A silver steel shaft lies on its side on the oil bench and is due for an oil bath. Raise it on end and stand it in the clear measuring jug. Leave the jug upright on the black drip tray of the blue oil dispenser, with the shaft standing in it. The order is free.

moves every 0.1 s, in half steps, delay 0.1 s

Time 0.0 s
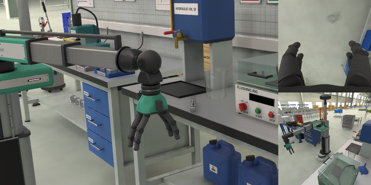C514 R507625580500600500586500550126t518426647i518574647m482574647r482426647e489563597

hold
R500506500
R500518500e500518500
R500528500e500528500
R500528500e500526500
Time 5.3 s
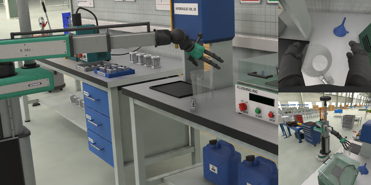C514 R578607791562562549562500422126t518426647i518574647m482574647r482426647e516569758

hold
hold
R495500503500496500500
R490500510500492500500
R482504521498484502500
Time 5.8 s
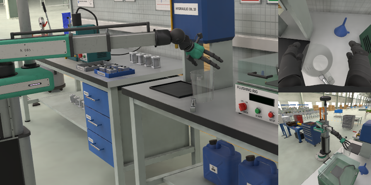C514 R577607792560562551564500424126t518426647i518574647m482574647r482426647e515569758

R476510528495478503500
R481522523490482510500
R489534516484488517500
R498542512480492521500
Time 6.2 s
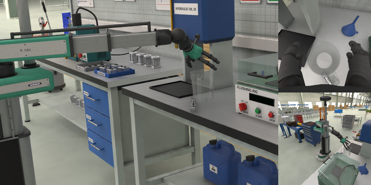C514 R573612797548570553574500433126t518426647i518574647m482574647r482426647e518569761

R503546507476498522500
R504542503476500522500
R502534502480500519500
R502526500483500515500
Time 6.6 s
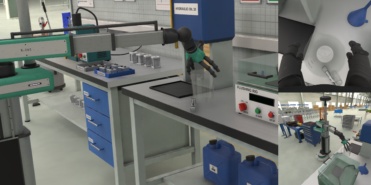C514 R573621798536584540575500434126t518426647i518574647m482574647r482426647e526569769

R502518502485500513500t500504500i500496500m500496500r500504500
R502512502490500510500t500505500i500495500m500495500r500505500
R500508500495500505500
R500504500498500502500t500504500i500496500m500496500r500504500
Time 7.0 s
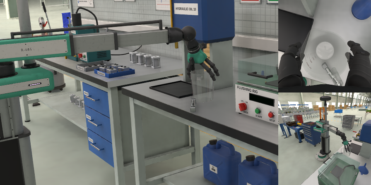C514 R573624798530590533575500434122t518431647i518569647m482569647r482431647e530569773

Rt500503500i500496500m500496500r500504500
Rt500503500i500496500m500496500r500504500
Rt500503500i500496500m500501500r500504500
Rt500503500i500496500r500504500
Rt500503500i500496500m500502500r500499500
Rt500503500i500496500
